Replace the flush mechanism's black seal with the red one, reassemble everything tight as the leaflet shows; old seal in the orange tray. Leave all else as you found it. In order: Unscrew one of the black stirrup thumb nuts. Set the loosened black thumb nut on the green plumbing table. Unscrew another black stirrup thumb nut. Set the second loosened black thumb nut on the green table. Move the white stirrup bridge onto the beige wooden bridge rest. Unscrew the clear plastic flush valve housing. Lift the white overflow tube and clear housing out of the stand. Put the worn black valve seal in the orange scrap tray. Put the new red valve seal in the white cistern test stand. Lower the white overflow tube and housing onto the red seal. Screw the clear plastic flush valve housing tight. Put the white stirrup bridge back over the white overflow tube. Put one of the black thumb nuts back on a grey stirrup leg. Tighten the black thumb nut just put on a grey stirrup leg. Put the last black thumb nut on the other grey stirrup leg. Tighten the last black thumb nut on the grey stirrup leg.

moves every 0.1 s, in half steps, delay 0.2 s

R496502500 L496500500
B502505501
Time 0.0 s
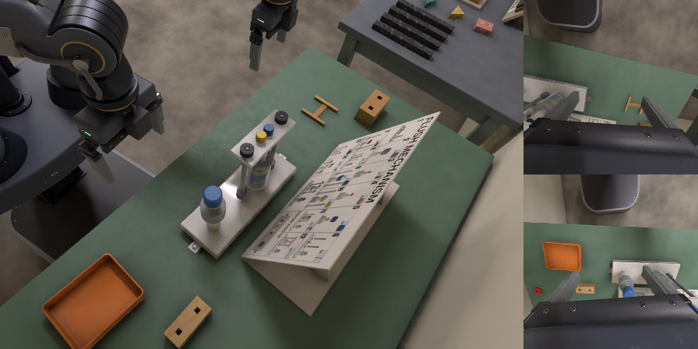C559 R456627332499600501550500587110e378563329 L513636412500600500550500587110e441568442

L498502500 B508516504
B514528507
B517534509
B515531508
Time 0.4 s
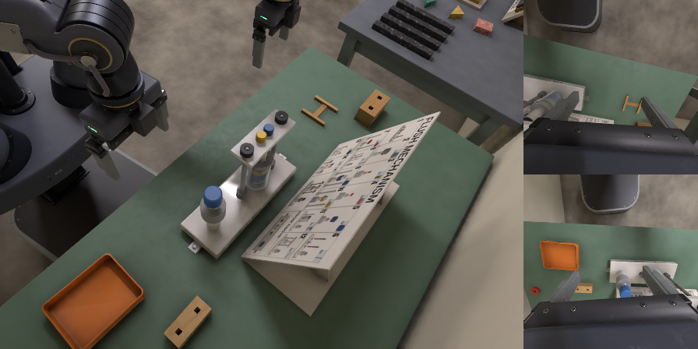C559 R459626335500600501549499587110e380563331 L516635415500600500549500587110e443568444

B509518504
hold
hold
hold
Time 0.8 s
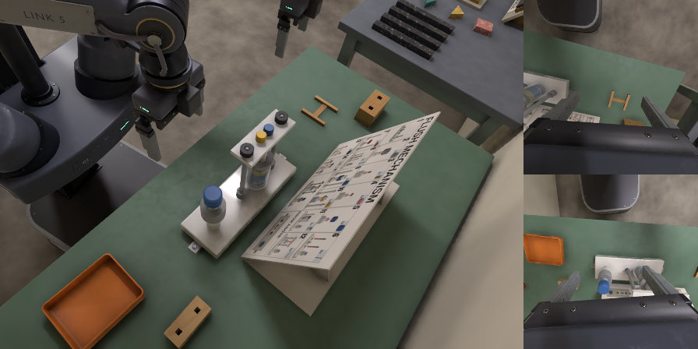C559 R472627344499600500547500588110e393563338 L526636425500600500548501588110e453568453

hold
hold
hold
hold
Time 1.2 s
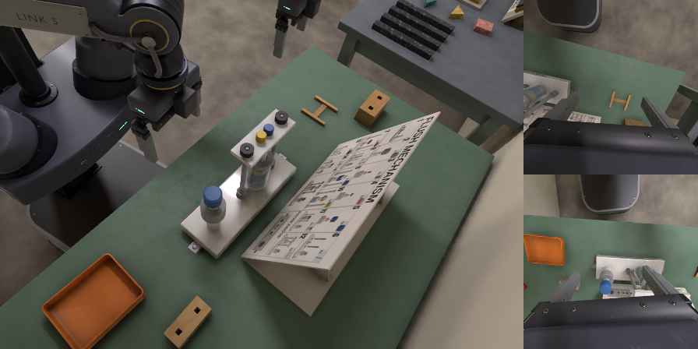C559 R471627344499600501548500588110e392563338 L526636424500600500548500588110e453568452

R498512472496502492500 L494498484500522500460
R500522442492504486500 L494494466500546500460
R500532414488506478500 L492488448500568500460
R502538400486508474500 L492486440500584500460
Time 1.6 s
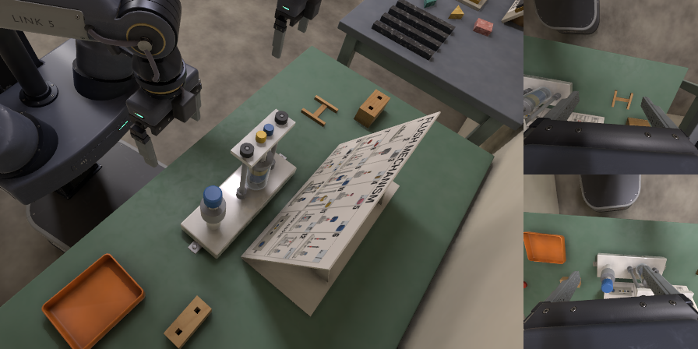C559 R471628340502600499548500588110e392562338 L525636422500600500557500582109e453568452

R502540392484508472500 L490486436500592500460
R502538390482508472500 L490486436500592500463
R502540390480508470500 L490486432500594498500
R502540394482508472500 L492488434500594498500
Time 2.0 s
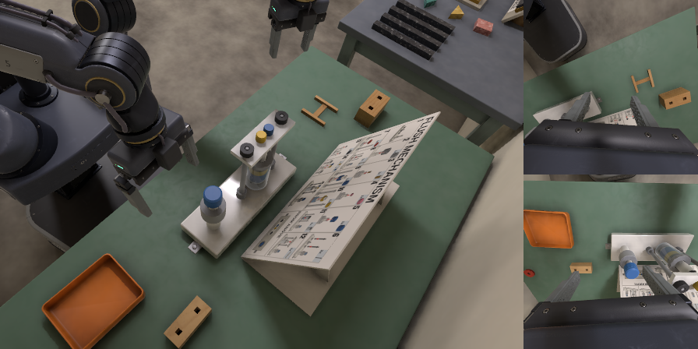C559 R472636319520597488553500585110e384561333 L524633410500600500594500535066e456569450

R500538392482510472500 L492486434500594500500
R498536392482510474500 L494486434500594500500
R496528414484506480500 L490484436498594500500
R496520438488504486500 L488484436498594500500
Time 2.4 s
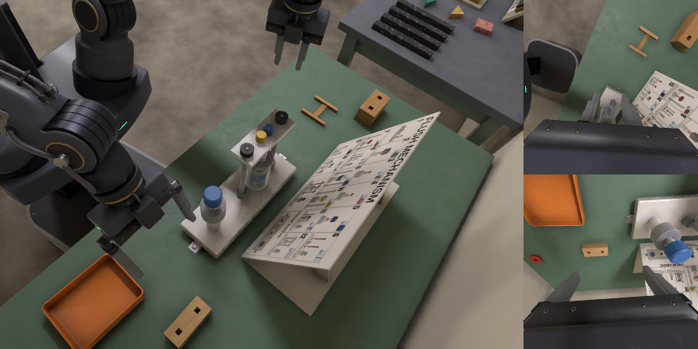C559 R472644296537589474558500581110e380561329 L522629396500600500595500468036e460571445

R498510470492502490500 L490486436500594500500
R498504490 L492488434500594500500
L490488436500594500500
L490488436500594500500
